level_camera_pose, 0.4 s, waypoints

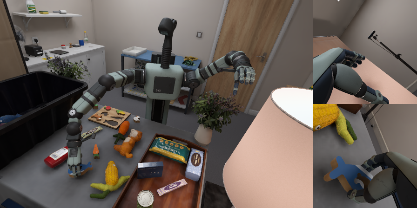R -313 710 514, 0 100 0, 22 0 -98, 47, tips 13 9 105, 20 67 105, 5 70 105, -8 34 52. L 325 220 539, -25 66 -71, 22 75 62, 81, tips 13 10 103, 18 -89 104, 3 -89 105, -11 -90 102. Base. Camera 758, 5 51 86, 100 -9 0
R422678379500600500522500402047t500500500i500500500m500500500r500500500 L581555385475566429522575562081t500500500i500500500m500500500r500500500 B500500500

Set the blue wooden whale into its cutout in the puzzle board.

R422657388500600499546499411032t500513499i500493499m500493499r500500497
